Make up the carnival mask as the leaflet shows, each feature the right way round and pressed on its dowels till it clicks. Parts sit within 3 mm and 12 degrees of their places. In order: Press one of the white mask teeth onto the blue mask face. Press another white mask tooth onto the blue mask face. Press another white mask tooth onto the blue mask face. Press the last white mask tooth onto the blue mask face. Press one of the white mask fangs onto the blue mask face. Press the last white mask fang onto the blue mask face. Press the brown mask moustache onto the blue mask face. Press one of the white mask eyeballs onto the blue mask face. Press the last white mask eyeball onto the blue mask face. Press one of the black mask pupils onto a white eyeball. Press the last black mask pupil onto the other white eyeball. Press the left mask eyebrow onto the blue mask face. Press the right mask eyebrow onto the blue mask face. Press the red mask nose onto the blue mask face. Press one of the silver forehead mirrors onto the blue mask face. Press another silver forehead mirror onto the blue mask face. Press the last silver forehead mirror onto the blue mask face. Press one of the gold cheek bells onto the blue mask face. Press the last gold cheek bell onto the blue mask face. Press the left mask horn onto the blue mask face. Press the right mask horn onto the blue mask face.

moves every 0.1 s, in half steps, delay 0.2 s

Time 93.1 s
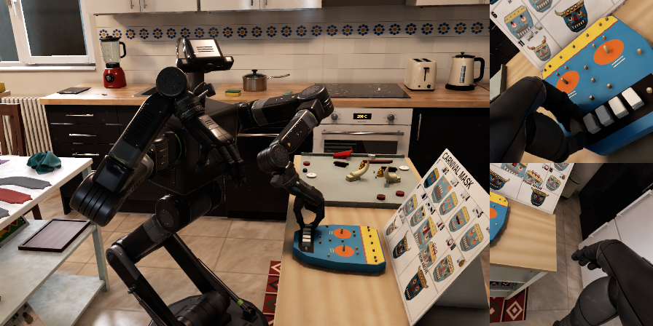C520 R482589482500600500583500444096t515488623i521606624m504606625r487607622l472604602e418598474 L541650532501600500401501515011t516471625i524443626m505447625r490457556l478458551e557577601

Lt499506500i501488500m501487500r500502505l501502505
L506494500t499506500i500488500m501485501
L503488500t500504500i499494500r500500502l500501502
L503472500t500501500m500497500r500500502l500500502
L501462501l500500502
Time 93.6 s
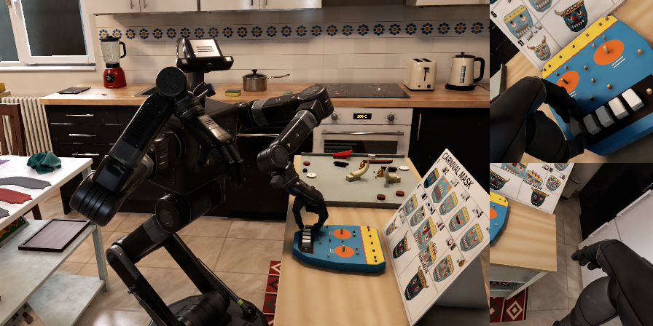C520 R482589482500600500583500444096t515488623i521606624m504606625r487607622l472604602e418598474 L541650532501600500401501515031t515476624i525430625m507430625r490459562l479460556e557577601

L503470500r500500502
L501488501r500500502l500500501
hold
Ll500501501
Lr500501501
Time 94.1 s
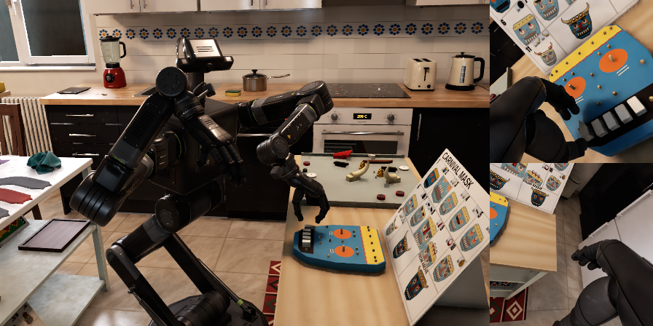C520 R482589482500600500583500444096t515488623i521606624m504606625r487607622l472604602e418598474 L541644532500600500401500515033t515477624i524429625m507429625r490459565l478460558e557574603

hold
hold
L504504501l501500500
hold
hold
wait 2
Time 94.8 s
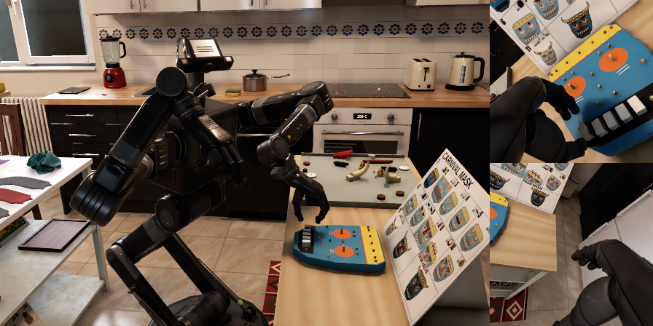C520 R482589482500600500583500444096t515488623i521606624m504606625r487607622l472604602e418598474 L541644532500600500401500515033t515477624i524429625m507429625r490460566l479461559e557574603

Lt500504501i499495502m499504498
Lt500514502i497484503m499516487
Lt500525501i495475501m499525469
Lt501529498i494474497m500522460
Lt500522497i494482496m501510469
Lm501502481
hold
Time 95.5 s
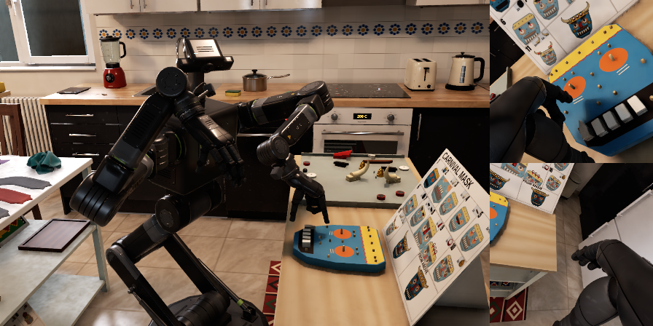C520 R482589482500600500583500444096t515488623i521606624m504606625r487607622l472604602e418598474 L541644532500600500401500515065t515508624i517398625m506457583r490460566l479461559e557574603

Lm500500496
hold
Lm500500499
hold
L506500506t500491502i500508502
L514494520500496500500t501486502i500514502
L527488541499492501500t501484501i500516501
L542484568499486501500t500488500i500511500e518478544
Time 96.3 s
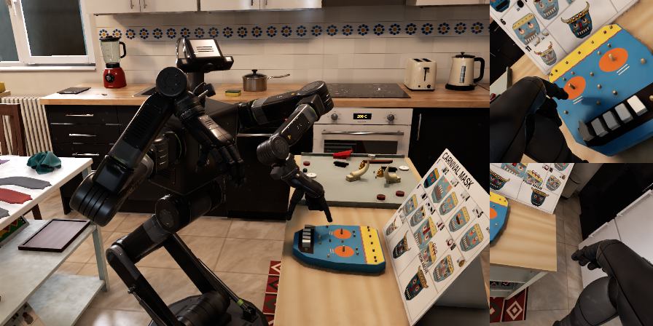C520 R482589482500600500583500444096t515488623i521606624m504606625r487607622l472604602e418598474 L541644533500600500401500515065t515508624i515399625m506457574r490460566l479461559e557574604

L553484591501482501500t500490500i500510500e525474562
L563484607501478501500t500488500i500511500e526476575
L567484614500478500500t500488500i500511500e529482589
L568488621500476500500t500490500i500511500e527488599
L571488624500476500500t500491500i500512500e520486606
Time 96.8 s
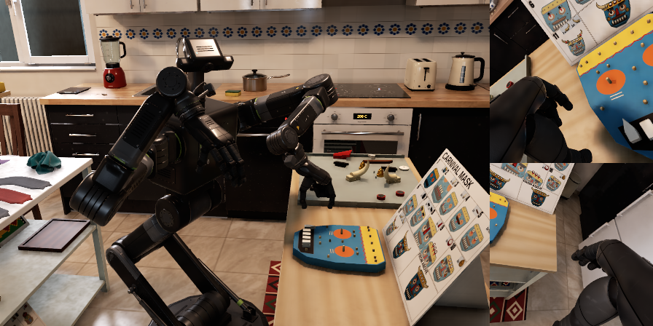C520 R482589482500600500583500444096t515488623i521606624m504606625r487607622l472604602e417598474 L552640552500600500400500501033t515487625i515420626m506457574r490460566l479461559e565570623

L571492624501476501500t500491500i500506500e513492608
L571494621501476501500t500499500i500503500e506494609
L570496622503476500500t500497499i500507499m500500499r500500499
L571494624503476500500t500498500i500503500m500499500r499500500
L570496622501476501500t500496499i500503499
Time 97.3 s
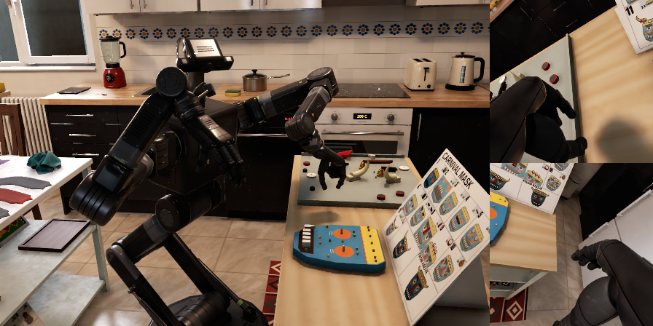C520 R482589482500600500583500444096t515488623i521606624m504606625r487607622l472604602e417598474 L568637581500600499402500482017t515476625i515432626m506457574r490460566l479461559e569570653

L571498621500476500500t500492498i500506498m500500499r500500499l500500499e478516612
L570500619500476500500t499500500i499500500m500500501r501500500l500500501
L571500621500476500500t500498500i500503500m500500499l500500499
L570500622500476500500t501495499i501505499m500500497r500499498l500500498
L570502622501476499500t500501500i500497500m500500501r500500501l500500501
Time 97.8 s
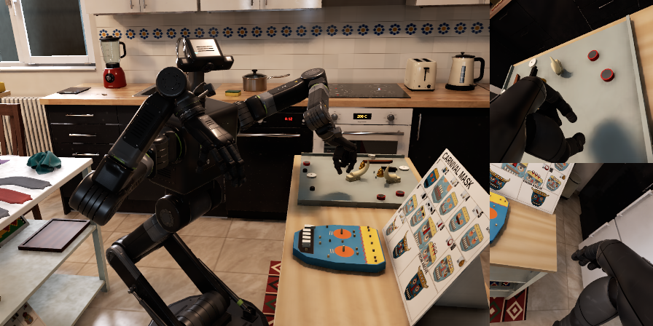C520 R482589482500600500583500444096t515488623i521606624m504606625r487607622l472604602e417598474 L584636610500600499407499463009t515471624i515437625m506456574r490460565l479461559e564577682

L570506622503476500500t500502501m500500502l500500501e455538580
L571506621503476500500m500500502e456536569
L570506619500476500500e453538566
L570508622500476500500e454538556
L571510624500476500500
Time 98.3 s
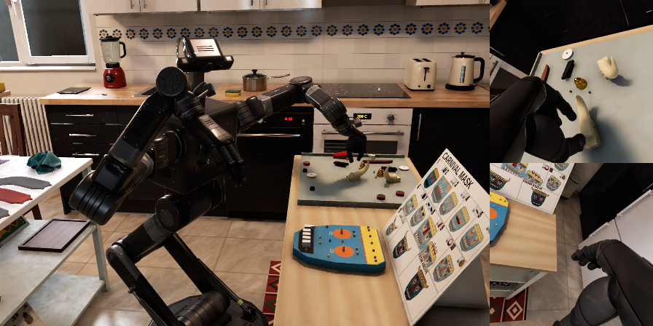C520 R482589482500600500583500444096t515488623i521606624m504606625r487607622l472604602e417598474 L600636639500600500416499446011t515472624i515435625m506456574r491460566l478461559e554587701

L571512621501476499500
L570514619501476499500
L567516617501478499500
L563518609500478500500
L559520600500480500500
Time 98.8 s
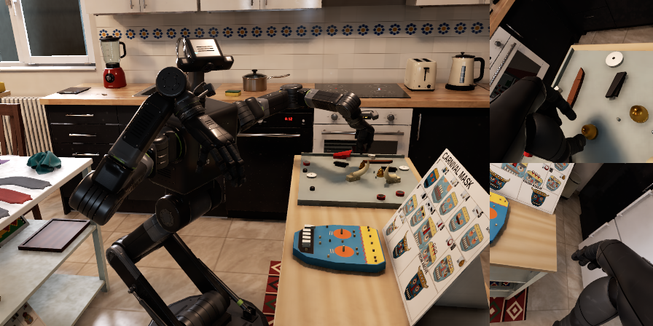C520 R482589482500600500583500444096t515488623i521606624m504606625r487607622l472604602e417598474 L616638667500600499428499430011t515472624i515434625m506456574r491460566l478461559e546595709

L553522588501482499500
L547522574501486499500
L538522558501488499500
L531518546500492500500
L522516531500494500500
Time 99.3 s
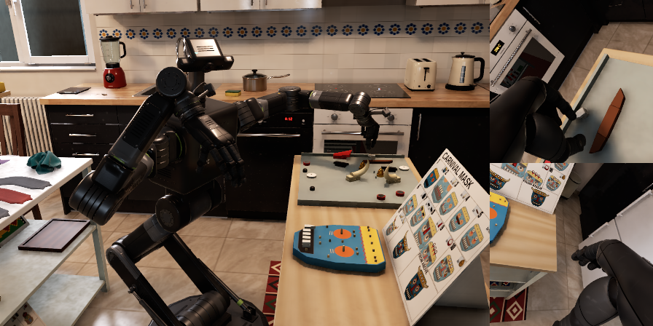C520 R482589482500600500583500444096t515488623i521606624m504606625r487607622l472604602e417598474 L628642689500600499439499421011t515472624i515434625m506456574r491460566l478461559e546595710

L517512520
L510510510
hold
hold
L506506500
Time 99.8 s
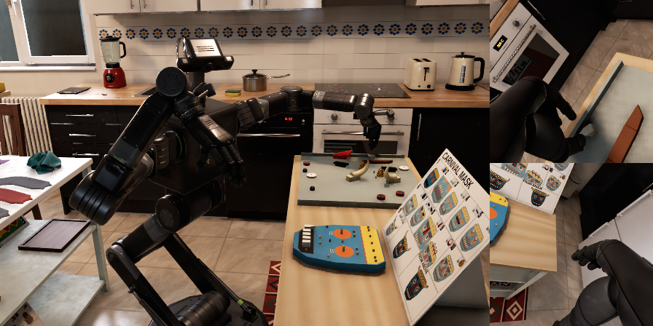C520 R482589482500600500583500444096t515488623i521606624m504606625r487607622l472604602e417598474 L631645695500600499442499419011t515472624i515434625m506456574r491460566l478461559e547595709

L506514500500498500500
L506526500501498499500
L504536499
L503538500
L503536500
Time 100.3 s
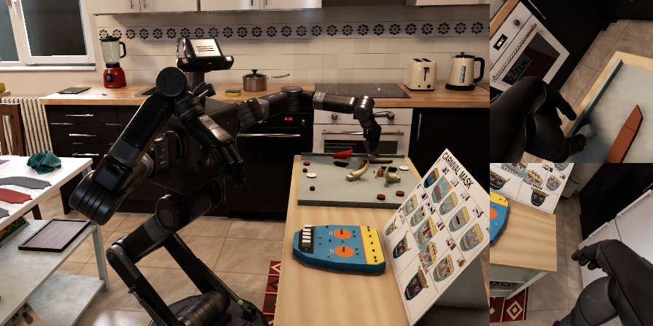C520 R482589482500600500583500444096t515488623i521606624m504606625r487607622l472604602e417598474 L631648695501600500443500418011t515472624i515434625m506456574r491460566l478461559e547596709

L504532501
L506524500
L506518500501498501500
L504514501
Li499497501
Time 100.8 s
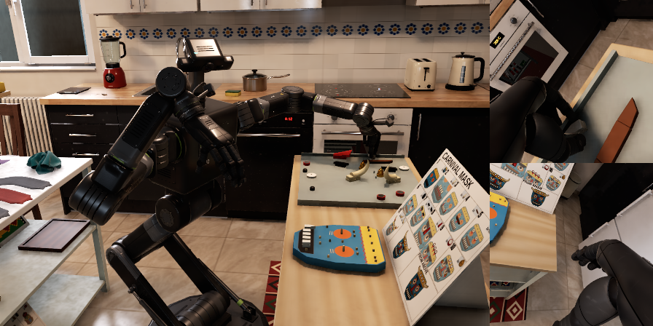C520 R482589482500600500583500444096t515488623i521606624m504606625r487607622l472604602e417598474 L631654695501600500443501418010t515472624i516437624m506456574r491460566l478461559e548596708

L503510506499500501500i499496502
Li499495502
Li499494502
L503502506i499493501
L503490506i498492501
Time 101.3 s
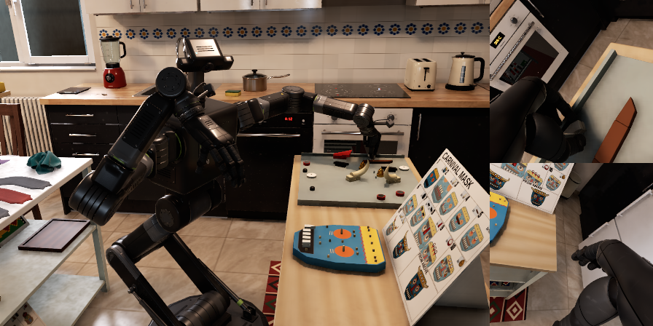C520 R482589482500600500583500444096t515488623i521606624m504606625r487607622l472604602e417598474 L631654694501600500443501418009t515472624i516438625m506456574r491460566l478461559e548596708

L504472504
L503452503i498493501
L503452500i500499500
Li501503499
hold
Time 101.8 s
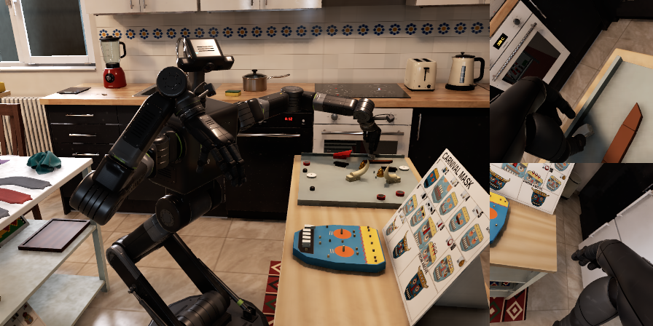C520 R482589482500600500583500444096t515488623i521606624m504606625r487607622l472604602e417598474 L631645695501600500443500418013t515472624i514431626m506456574r491460566l478461559e547596709

L506504500i500502500
Li500501500
hold
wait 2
L506504500
hold
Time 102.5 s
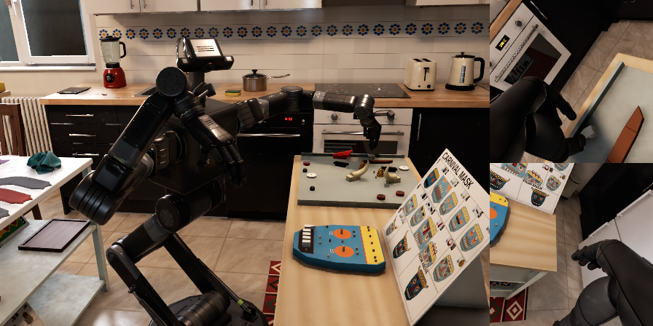C520 R482589482500600500583500444096t515488623i521606624m504606625r487607622l472604602e417598474 L631645695500600500443500418011t515472624i515434625m506456574r491460566l478461559e547595709

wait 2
B499502499
B494509496
B488519491
B482530486
B476540481
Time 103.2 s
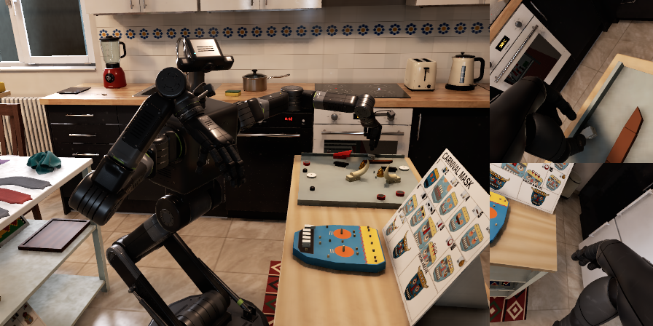C520 R481590483500600500582500443096t515488623i521606624m504606625r487607622l472604602e416598479 L632645695500600501443501418011t515472624i515434625m506456574r491460566l478461559e549595712

B472548477
B468553475
B466557474
B465559472
B465560471
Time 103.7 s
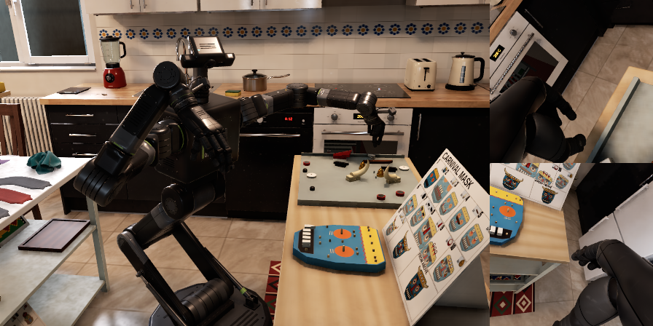C520 R474589509500600500578500437096t515488623i521606624m504606625r487607622l472604602e408598510 L640645709500600500437500423011t515472624i515434625m506456574r491460566l478461559e559595732

L506506500 B467557473
B468555475
B472548477
B476540481
B481531485
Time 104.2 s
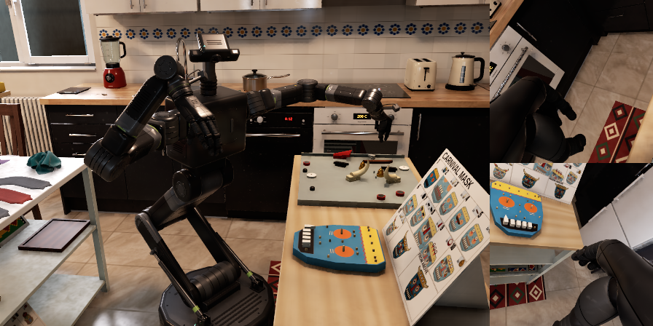C520 R468589541500600500571500430096t515488623i521606624m504606625r487607622l472604602e401598548 L652645724500600500430500429011t515472624i515434625m506456574r491460566l478461559e573595754

B487521490
B493511495
hold
hold
hold
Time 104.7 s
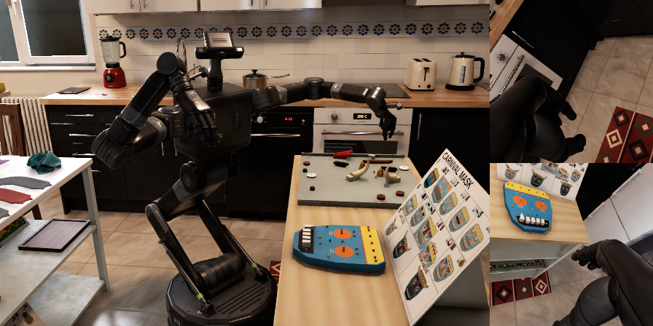C520 R466589555500600500568500427096t515488623i521606624m504606625r487607622l472604602e400599562 L657645730500600500427500432011t515472624i515434625m506456574r491460566l478461559e579595761

hold
hold
hold
hold
hold
